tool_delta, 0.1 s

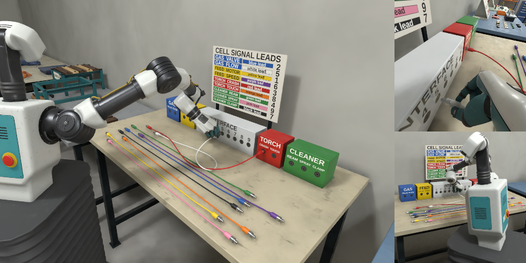R 93 529 1113, 36 87 34, 69 0 -73, 3, tips 16 34 125, 16 59 125, 6 45 63, -10 43 56, -22 42 51. Base. Camera 587, 0 42 91, 100 -1 0

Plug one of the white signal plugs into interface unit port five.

R504499504500500500497t501511497i502489496m500500500r500500500l501499500 B500500500
